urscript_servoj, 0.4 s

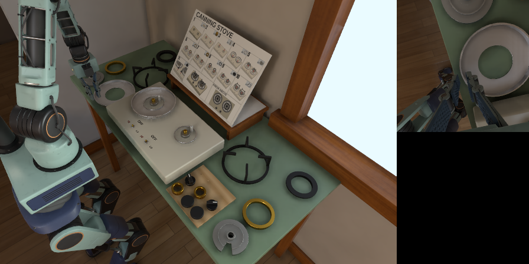R joints -34 29 22 121 -21 34 -18, 276 327 55, 1 -1 -100, 100 -1 1, 18. Torso joints 355. Base. Camera 28 -707 895, 42 51 -75, 78 -62 1
servoj([-0.5992, 0.5083, 0.3891, 2.1098, -0.3579, 0.5861, -0.3185])
rq_move(222)
set_torso([0.355])
set_base([0.000, 0.000, 0.0000])

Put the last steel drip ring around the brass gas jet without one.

servoj([-0.6123, 0.5419, 0.3807, 2.0977, -0.3674, 0.5677, -0.3077])
set_base([0.000, 0.000, 0.0001])
